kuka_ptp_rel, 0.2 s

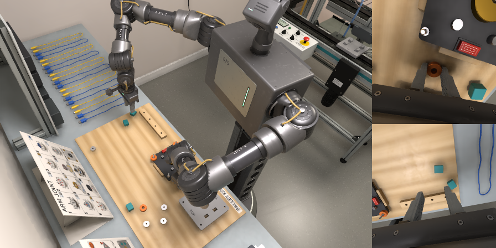R joints 96 51 -123 119 -63 -10 -34, 420 -353 157, 0 0 -100, 14 -99 0, 42. L joints 75 4 -125 105 -58 -23 113, 353 70 23, 0 0 -100, -97 -24 0, 28. Torso joints 904. Base. Camera 715 571 1250, -35 -51 -79, -87 49 7

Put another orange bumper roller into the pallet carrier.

L: PTP_REL {A1 0.51, A2 0.04, A3 0.34, A4 0.73, A5 -0.51, A6 0.20, A7 0.66}
L: GRIP(0.0)
